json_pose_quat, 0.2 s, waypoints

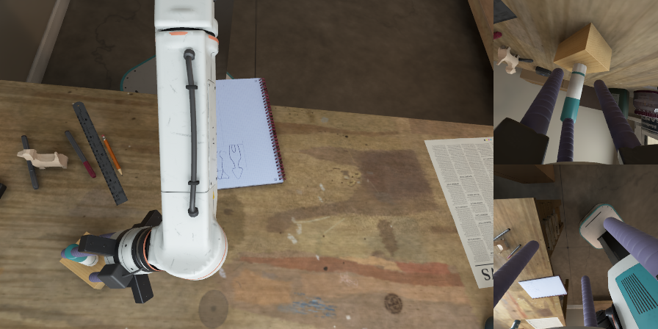R 433 41 1178, 0 0 -100, 0 -100 0, 116. L 658 629 990, 53 -53 -67, 38 85 -37, 58. Camera 569 823 1591, -36 -21 -91, -72 68 13
{"right": {"position": [0.433, 0.041, 1.178], "rotation": [0.001, 1.000, 0.000, -0.001], "gripper": 0.116}, "left": {"position": [0.658, 0.629, 0.990], "rotation": [0.325, 0.118, 0.905, -0.248], "gripper": 0.058}}

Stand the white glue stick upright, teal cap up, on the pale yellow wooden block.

{"left": {"position": [0.648, 0.638, 1.001]}}
